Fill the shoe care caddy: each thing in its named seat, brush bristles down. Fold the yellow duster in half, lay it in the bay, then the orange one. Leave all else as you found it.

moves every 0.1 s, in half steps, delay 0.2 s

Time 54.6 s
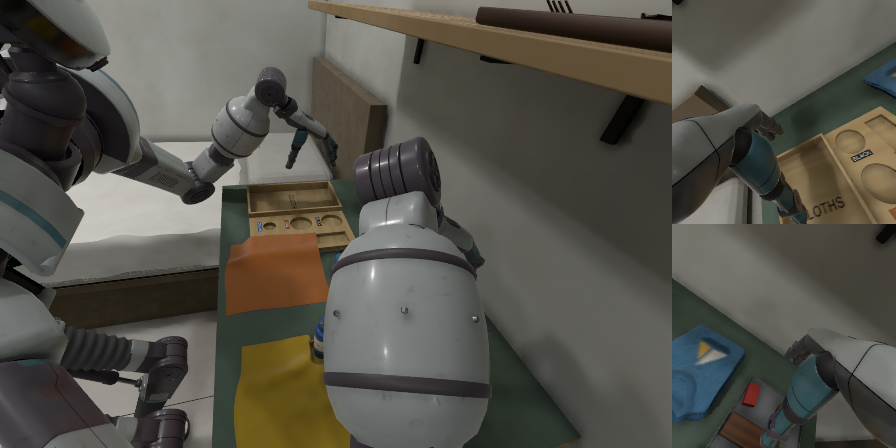C536 R546596346500600500594500533119t521487652i530630654m506630655e508590233 L489607478500600500405500468119t521513652i530370654m506370654e388636483

hold
B496501496
B487505486
B474510472
B461516459
B451520449
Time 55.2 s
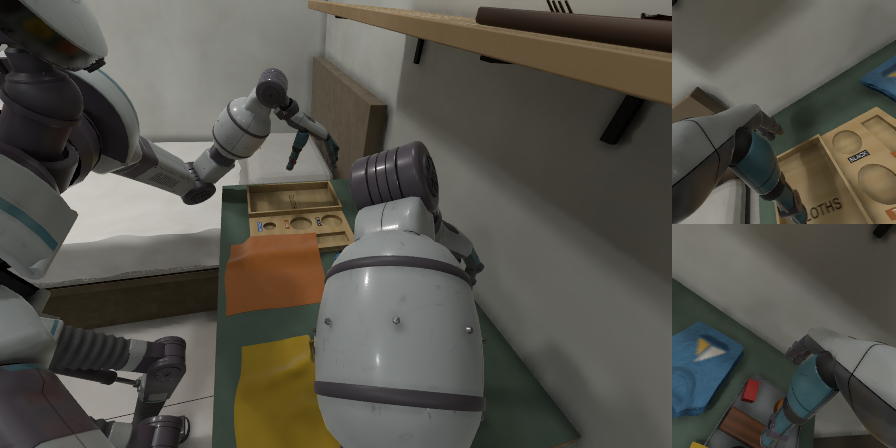C536 R542597340499600500596500529119t521487652i530630654m506630655e499590228 L490608474500600500404500472119t521513652i530370654m506370654e388636482

B444524441
B441526437
B441526436
B444524439
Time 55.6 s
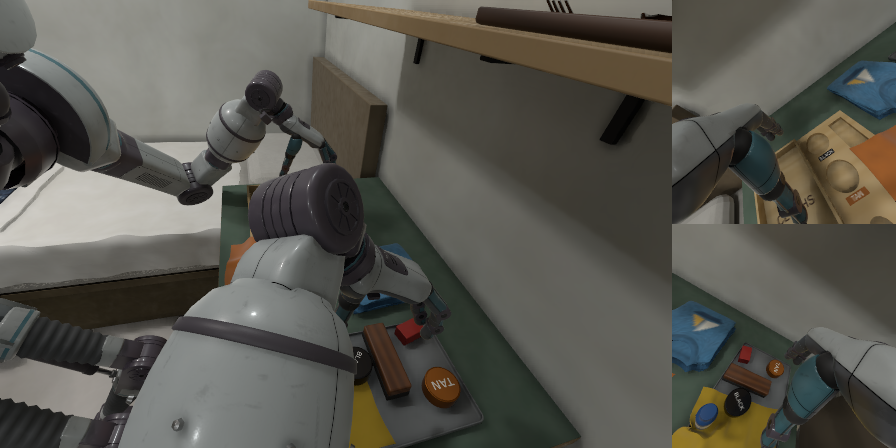C536 R511596311500600500599500511119t521487652i530630654m506630655e456590211 L485607453500600500401500490119t521513652i530370654m506370654e388636480

B450521446
B459517455
B470513467
B483507481
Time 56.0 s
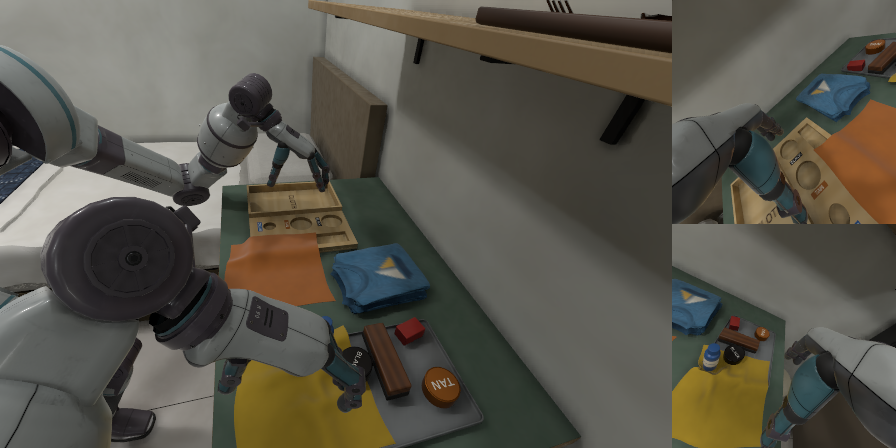C536 R484595293501600500600499496119t521487652i530630654m506630655e411590202 L479607438501600500400501505119t521513652i530370654m506370654e387636479

hold
hold
hold
hold
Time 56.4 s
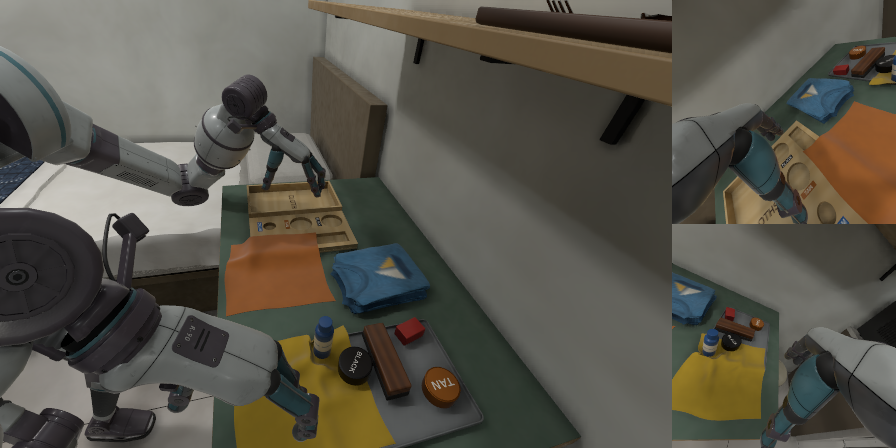C536 R481596291501600500600499494119t521486652i530630654m506630655e402590201 L479607436501600500400501507119t521513652i530370654m506370654e387636478

hold
hold
hold
hold
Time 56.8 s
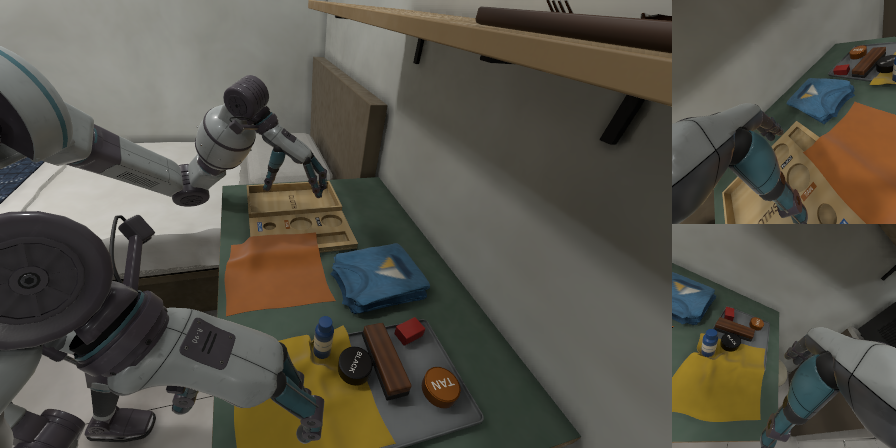C536 R481596291500600500600500494119t521486652i530630654m506630655e403590201 L479607436501600500400501507119t521513652i530370654m506370654e387636478

R500498500 L500498500
R500488500e498482496 L500488500e496482512
R500476500e496464495 L500476500e493464520
R500462500e494450495 L499464502e489448522
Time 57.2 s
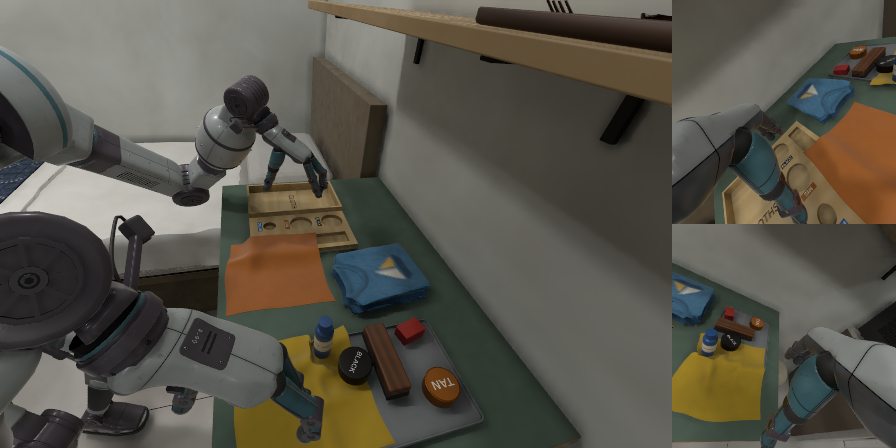C536 R481594291500600500600500494119t521486652i530630654m506630655e403589201 L479605436501600500400501507119t521513652i530370654m506370654e387635479

R498456499e494444495 L498456499e490442520
R498444499e495440496 L500444500e495436519
R500442500501500498500e497438498 L500442500498500499500e499436517
R500446500e497444498 L502446501e496442515
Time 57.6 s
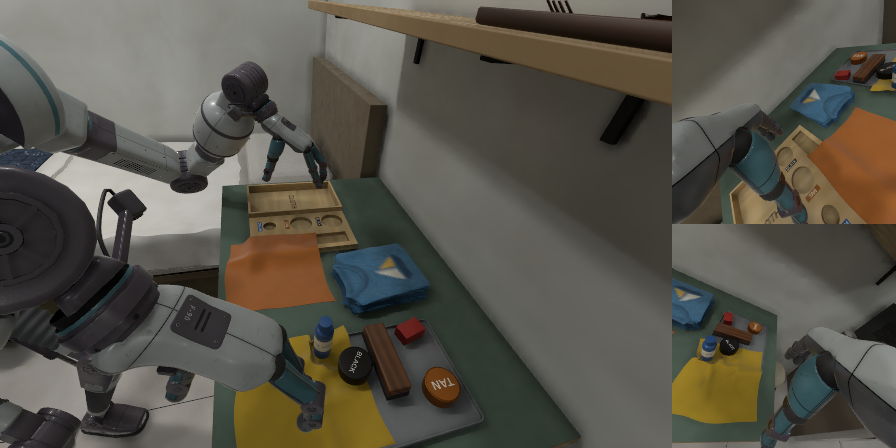C536 R481584291500600500600500494119t521486652i530630654m506630655e402577200 L479595436501600500400501507119t521513652i530370654m506370654e386623483

R500452500e496448499 L500454500e494446511
R500454500e496448499 L500456500e494448508
R500454500e496448499 L500454500501500498500e494448508
R500456500498500499500e494450501 L500456500e494448508
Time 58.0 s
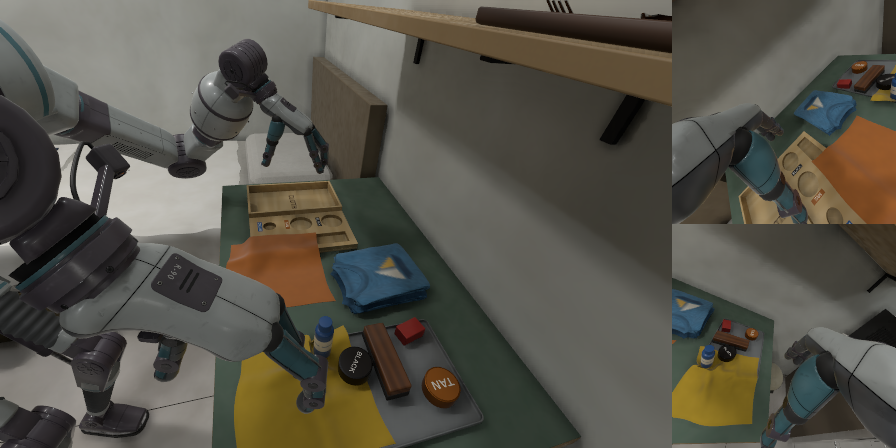C536 R481575291501600501600499494119t521486652i530630654m506630655e401566200 L479586436501600499400501507119t521513652i530370654m506370654e386611486

R500456500e494448501 L500454500e494448508
R500454500e493448500 L500454500e494446508
R500454500e493448500 L500454500e492446507
R500454500e490446500 L500454500e491446506
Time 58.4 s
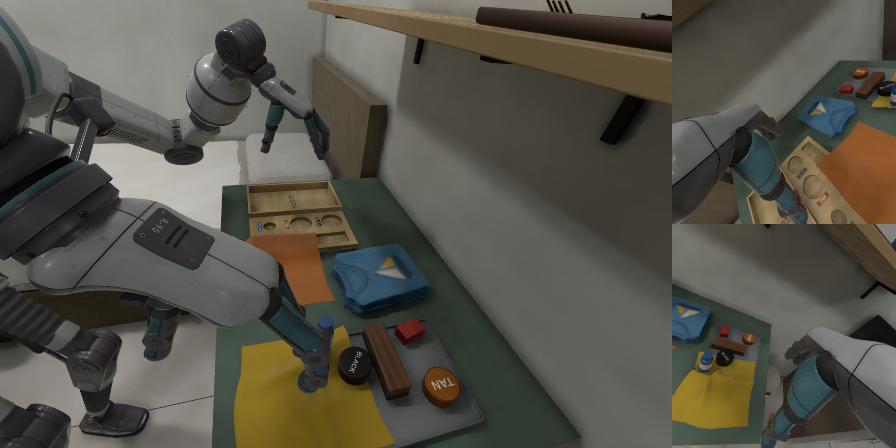C536 R481565291502600500600498494119t521486652i530630654m506630655e400555200 L479577436502600500400502507119t521513652i530370654m506370654e385600487

R500454500e488444499 L500454500e490444507
R500454500e488444499 L500454500e488444506
R500456500e487444500 L500456500e487444507
R500458500e484444501 L500456500e485442506
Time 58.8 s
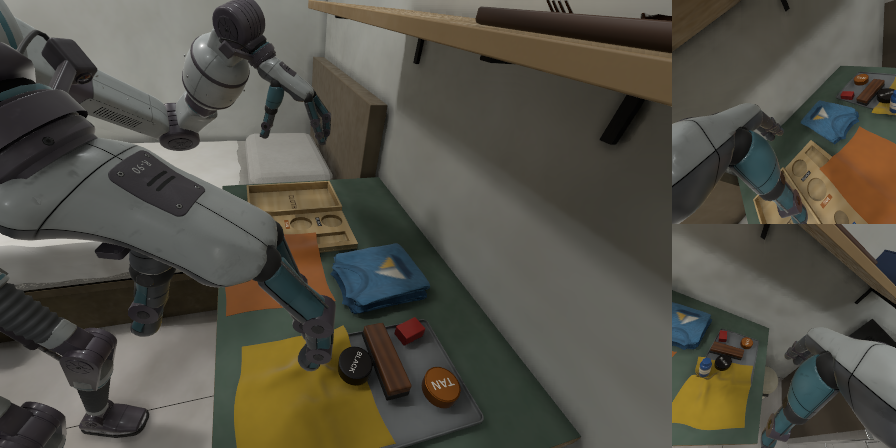C536 R481555291502600500600498494119t521486652i530630654m506630655e398543200 L479567436502600500400502507119t521513652i530370654m506370654e383588489

R498464499e482444501 L499464502e480442507
R500474500e479448501 L500474500e475446506
R500488500502500501500e484462501 L500488500499500502500e478460506
R500502500500500503500 L500502500e487478507
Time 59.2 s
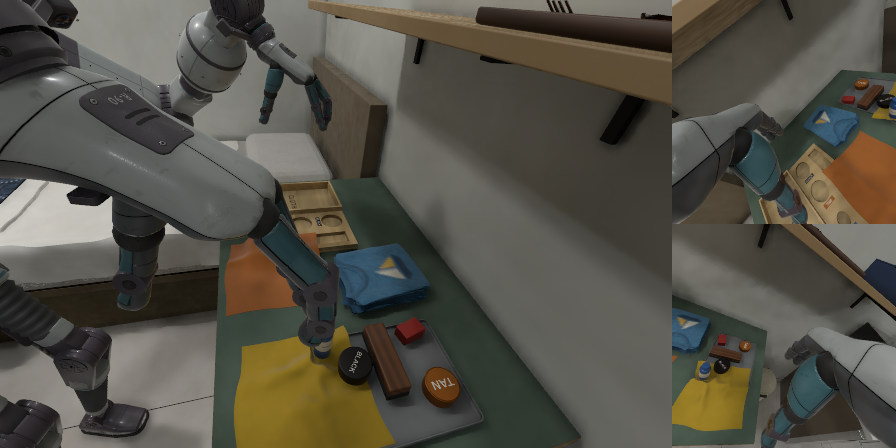C536 R481548291501600500600499494119t521486652i530630654m506630655e395532200 L479559436501600500400501507119t521513652i530370654m506370654e379576490

R500510500
hold
hold
hold
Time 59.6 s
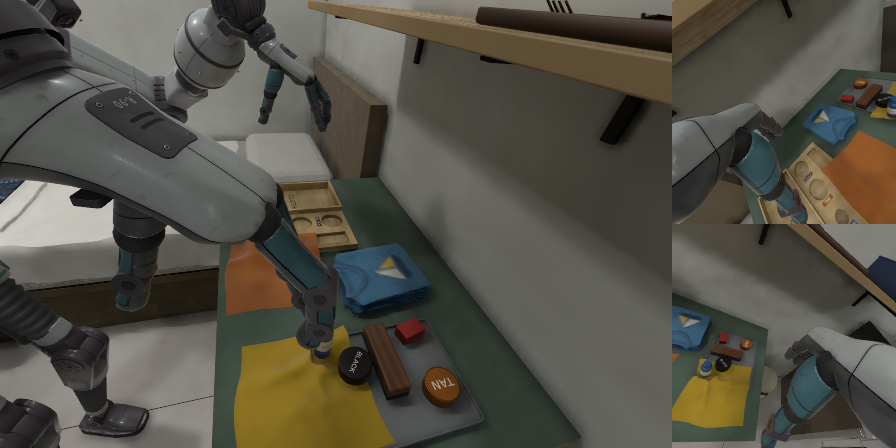C536 R481549291500600500600500494119t521486652i530630654m506630655e394530201 L479560436501600500400501507119t521513652i530370654m506370654e377573491

L497498500
hold
Li502500500m501500500
Li503500500m502500500
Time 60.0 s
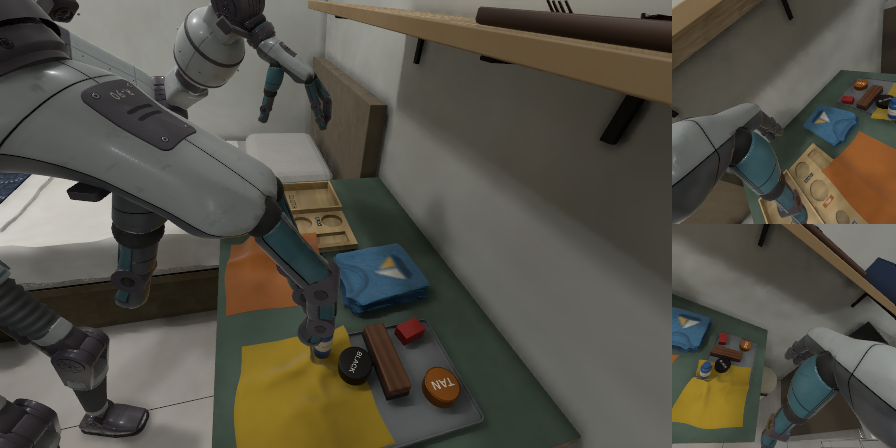C536 R481548291500600500600500494119t521486652i530630654m506630655e394530201 L478560436501600499400501507119t521513652i530370654m506370654e377573491

Li503500500m503500500
hold
hold
hold
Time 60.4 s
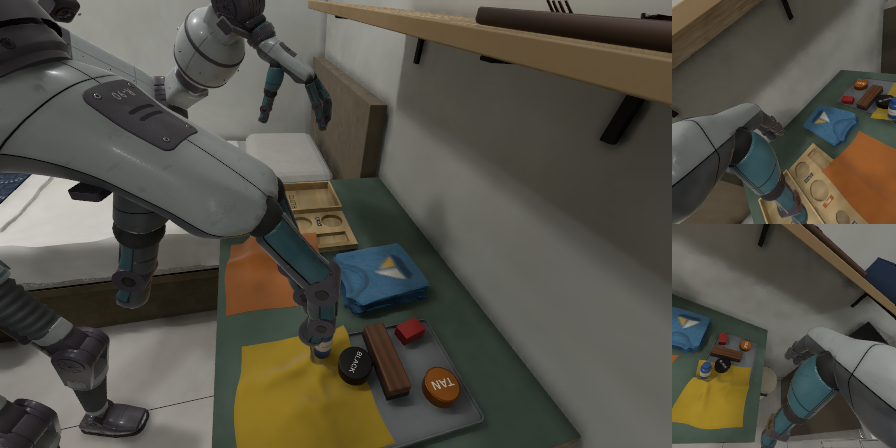C536 R481548291500600500600500494119t521486652i530630654m506630655e394530201 L479560436501600499400501507119t521514652i533371654m509370654e377573491

hold
L500520480502496501500t500499500i500504501m500501500
L500542457502492501500t500496501i500506501m500505500
L500562434500490500500t500495501
L501570426501490498500t500495501m500505500
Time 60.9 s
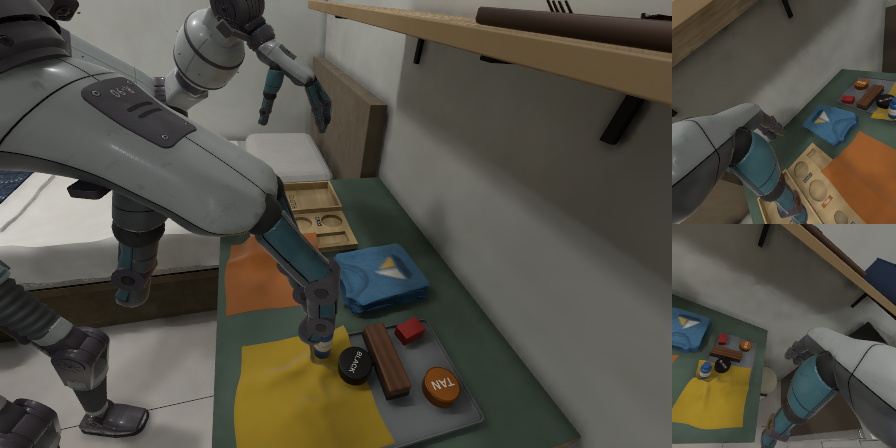C536 R481548291500600500600500494119t521486652i530630654m506630655e394530201 L479565430500600500400500503117t521511652i533376655m509373654e378575489

L501576420501488498500t500494501i500501500m500501500
L499576422501488498500t500499500m500502500
L498576420500488500500
L499578422500488500500
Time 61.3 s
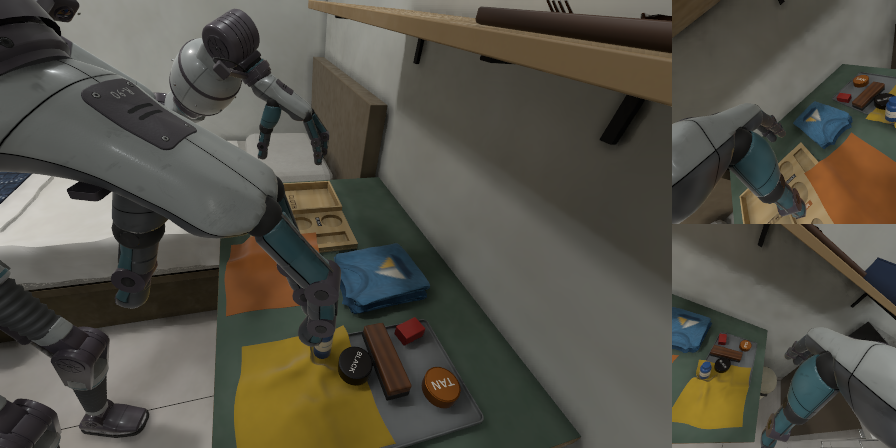C536 R481548291500600500600500494119t521486652i530630654m506630655e394530201 L479579416501600500400501496109t522506653i533377655m509376654e379585480

L499578422501488498500
L499578422501488498500
L499576422501488498500
L499576422501488498500
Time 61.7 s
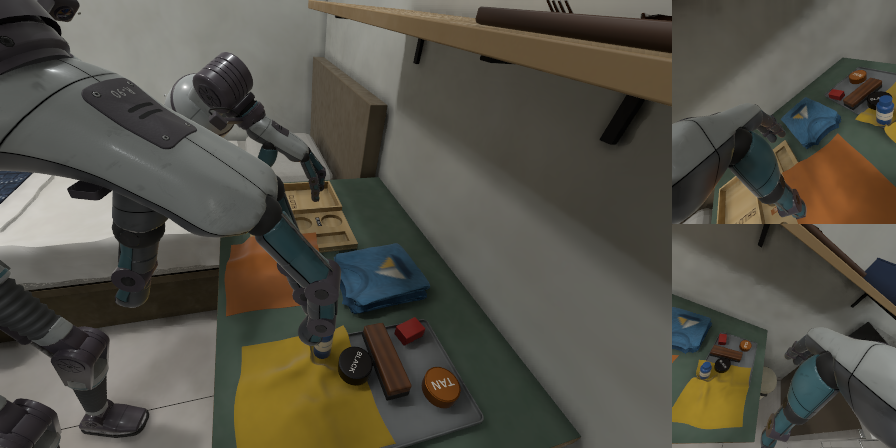C536 R481548291500600500600500494119t521486652i530630654m506630655e394530201 L479595400501600501401501487110t522507653i533377655m509377654e379595468

L499576422501488498500
L499578422500488500500
L498582430500490500500
L498586443501492498500
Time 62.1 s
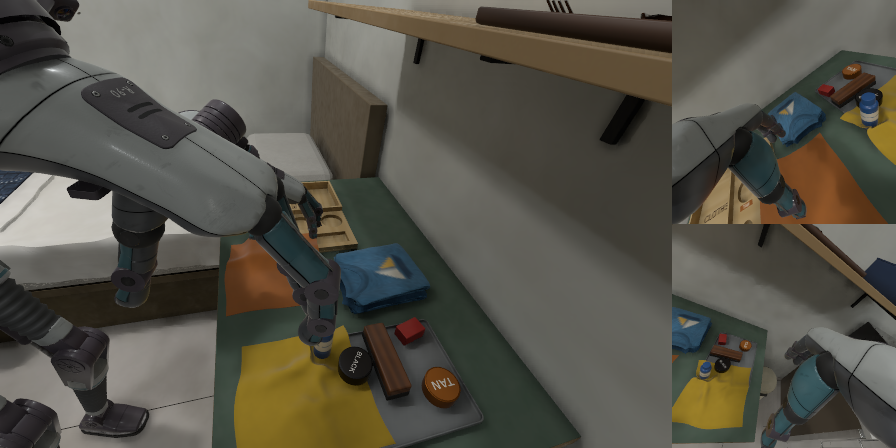C536 R481548291500600500600500494119t521486652i530630654m506630655e394530201 L479611384501600501403501478110t522507653i533377655m509377654e379604454

L500578467501494498500e477520477
L500564487
L500536503
L499516502
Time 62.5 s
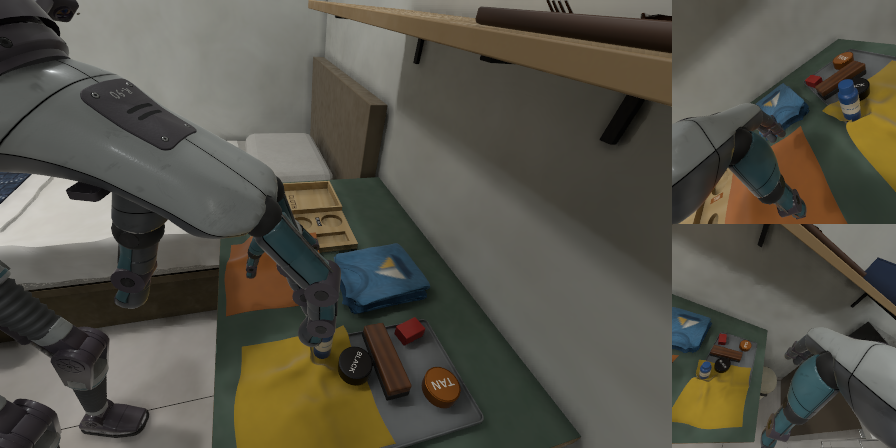C536 R481548291500600500600500494119t521486652i530630654m506630655e394530201 L479628376501600502404501473110t522507653i533377655m509377654e376608447

hold
hold
hold
hold
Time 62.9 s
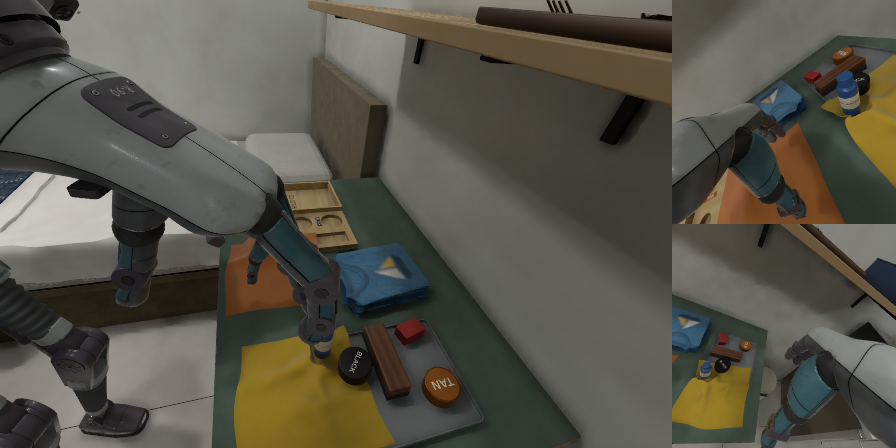C536 R481548291500600500600500494119t521486652i530630654m506630655e394530201 L479629376501600501404501474110t522507653i533377655m509377654e375609447

L501522498
L502544494
L500554493
L502546494
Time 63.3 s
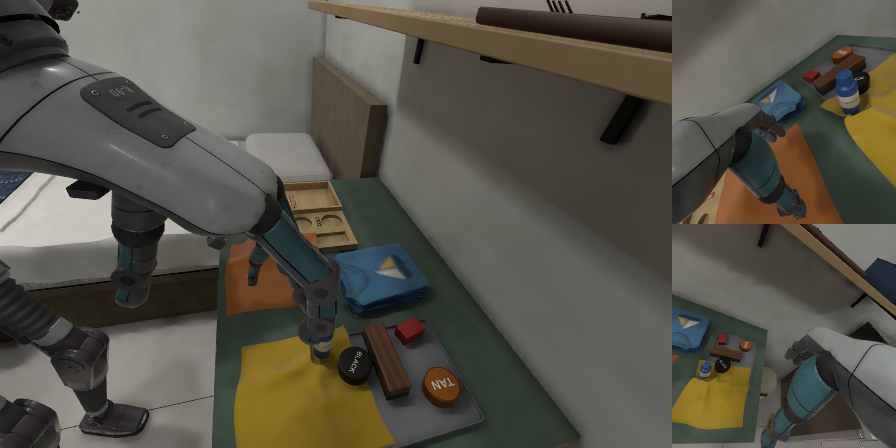C536 R481548291500600500600500494119t521486652i530630654m506630655e394530201 L479633375501600501404501474110t522507653i533377655m509377654e373610446

L501542498
L500534500e489502504
R500500500 L499520502
L499510502
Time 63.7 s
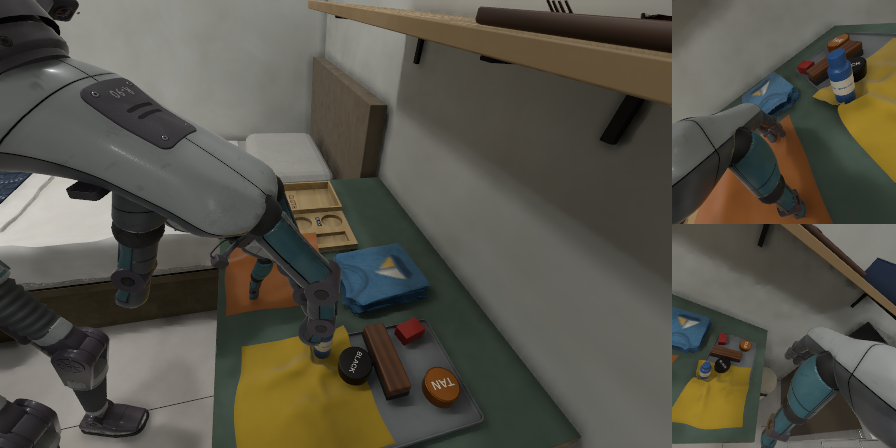C536 R481548291500600500600500494119t521486652i530630654m506630655e394530201 L479641374501600501404502474110t522508653i533377655m509377654e371611446

hold
hold
L502508484t499499501
L507504468
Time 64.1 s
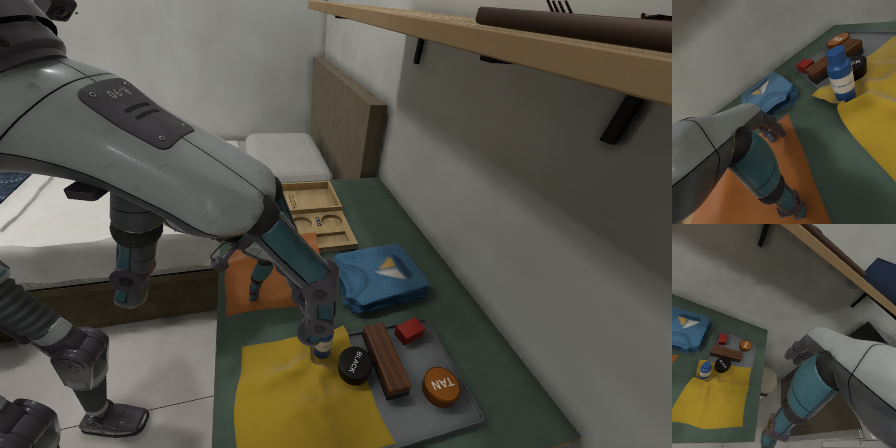C536 R481548291500600500600500494119t521486652i530630654m506630655e394530201 L479641374501600501404502473111t522508653i533377655m509377654e371611446

L510504454i501499500m501499501
L512506451t504499501
L512506451i500501500m501502500
L511506453t504495501i500503500m501505500
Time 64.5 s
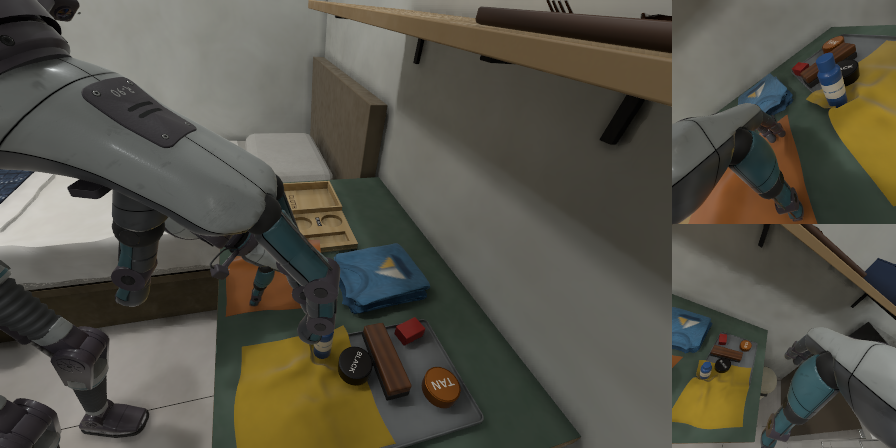C536 R481548291500600500600500494119t521486652i530630654m506630655e394530201 L481641367501600502404502473111t517508653i534377655m508376655e374612439

L511506453t504491502i500505501m501507500e520502467
L512506454i500504501
L512506454t505494501
L511506456498500499500t505497501i500501500m501501500
